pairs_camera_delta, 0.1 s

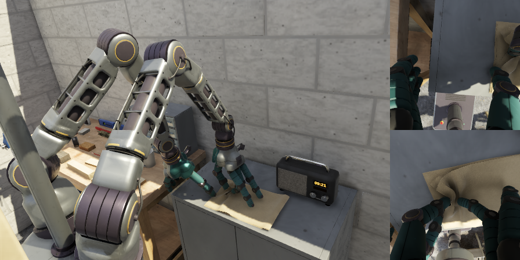R 171 278 1421, 15 89 43, 68 22 -70, 19, tips 0 -28 228, 37 141 225, 0 19 230, -37 146 221. L -19 287 1486, 34 68 65, 83 11 -54, 202, tips 0 119 232, 37 -117 235, 0 -117 235, -37 -117 235. Camera 935, -13 -89 -44

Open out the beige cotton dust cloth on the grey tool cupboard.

R: position x=+2 y=+1 z=-2 rotation rx=-0.1 ry=+0.0 rz=+0.0 grip=+5 thumb thumb_x=+0 thumb_y=-1 thumb_z=+2 index index_x=+0 index_y=+2 index_z=-1 middle middle_x=+0 middle_y=+4 middle_z=+3 ring ring_x=+0 ring_y=-11 ring_z=+7 | L: position x=+0 y=+0 z=+0 rotation rx=+0.1 ry=-0.1 rz=+0.1 thumb thumb_x=+0 thumb_y=+0 thumb_z=-1 index index_x=+0 index_y=+0 index_z=+0 middle middle_x=+0 middle_y=+0 middle_z=+0 ring ring_x=+0 ring_y=+0 ring_z=+0
